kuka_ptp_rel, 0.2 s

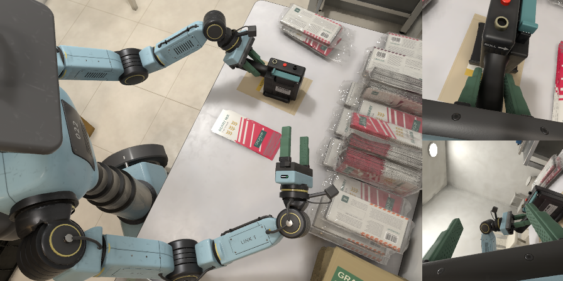R joints 32 18 -2 79 -75 65 -11, 586 -165 241, 43 89 12, 52 -13 -85, 95. L joints 38 8 -10 76 37 -76 146, 626 147 77, 50 -47 -73, -70 -72 -1, 32. Torso joints 230. Camera 363 -384 999, 3 36 -93, 93 -35 -10

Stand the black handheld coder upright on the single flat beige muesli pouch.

L: PTP_REL {A1 -0.29, A2 0.01, A3 -0.19, A4 -0.40, A5 0.07, A6 0.68, A7 -0.25}
L: GRIP(0.0)
